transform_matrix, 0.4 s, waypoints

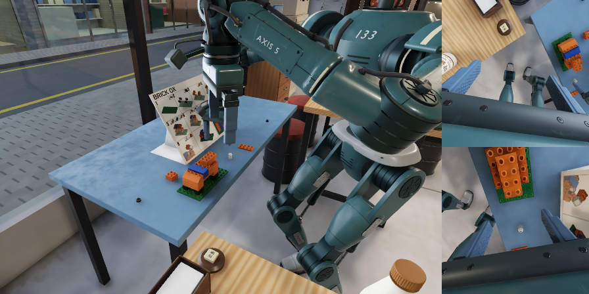R 430 -175 135, 1 0 -100, 72 -69 1, 83. L 512 169 359, 0 0 -100, 0 -100 0, 110. Base. Camera 634 619 575, -23 -84 -50, -97 26 0
right matrix: 0.693 0.721 0.005 0.430 0.721 -0.693 -0.002 -0.175 0.002 0.005 -1.000 0.135; gripper: 0.083
left matrix: 1.000 0.000 0.000 0.512 0.000 -1.000 -0.001 0.169 0.000 0.001 -1.000 0.359; gripper: 0.110
base: 0.000 0.000 0.000

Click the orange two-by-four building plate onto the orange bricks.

right matrix: 0.675 0.737 0.001 0.335 0.737 -0.675 -0.003 -0.247 -0.002 0.003 -1.000 0.103; gripper: 0.080
